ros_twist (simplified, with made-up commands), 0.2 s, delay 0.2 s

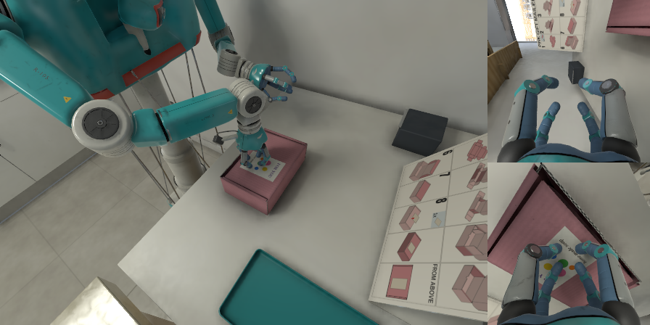R 433 -3 86, 2 0 -100, -4 100 0, 32, tips 0 -23 123, 22 0 123, 0 22 123, -22 0 123. L 419 219 191, 96 14 -25, -7 -73 -68, 44, tips 0 29 123, 29 0 124, 0 -29 123, -29 0 123. Base. Camera 720 -349 605, -45 47 -76, 80 59 -11

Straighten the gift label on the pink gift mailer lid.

right_twist: {linear: {x: -0.001, y: 0.001, z: 0.028}, angular: {x: 0.00, y: 0.00, z: 0.00}}
right_gripper: {position: 0.032}
right_thumb: {thumb_x: 0.000, thumb_y: 0.000, thumb_z: 0.000}
right_index: {index_x: 0.000, index_y: 0.000, index_z: 0.000}
right_middle: {middle_x: 0.000, middle_y: 0.000, middle_z: 0.000}
right_ring: {ring_x: 0.000, ring_y: 0.000, ring_z: 0.000}
left_twist: {linear: {x: 0.000, y: 0.000, z: 0.000}, angular: {x: 0.00, y: 0.00, z: 0.00}}
left_gripper: {position: 0.045}
left_thumb: {thumb_x: 0.000, thumb_y: 0.000, thumb_z: 0.000}
left_index: {index_x: 0.000, index_y: 0.000, index_z: 0.000}
left_middle: {middle_x: 0.000, middle_y: 0.000, middle_z: 0.000}
left_ring: {ring_x: 0.000, ring_y: 0.000, ring_z: 0.000}
cmd_vel: {linear: {x: 0.000, y: 0.000}, angular: {z: 0.00}}
